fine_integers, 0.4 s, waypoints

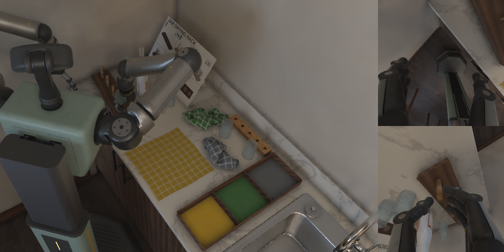R 458 -88 1017, 25 14 -96, -34 94 5, 27, tips 0 -25 145, 23 13 146, 0 20 147, -23 17 146. L 432 221 1094, 0 0 -100, 0 -100 0, 126, tips 0 76 145, 23 -74 147, 0 -74 147, -23 -74 147. Base. Camera -668 -554 2320, 64 9 -76, 22 -97 8
45793,-8762,101680,-4862,28200,1368,2681,0,-2455,14487,2303,1281,14625,0,1996,14682,-2303,1678,14637,43219,22135,109439,31407,9,-30,12610,0,7574,14486,2303,-7406,14654,0,-7406,14654,-2303,-7406,14654,0,0,0

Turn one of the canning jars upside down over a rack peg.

45762,-8762,106263,-4856,28205,1368,6168,0,-4309,14496,2303,3732,14642,0,3772,14674,-2303,3758,14654,43206,22147,109440,31409,9,-36,12610,0,7574,14486,2303,-7406,14654,0,-7406,14654,-2303,-7406,14654,-1,0,3
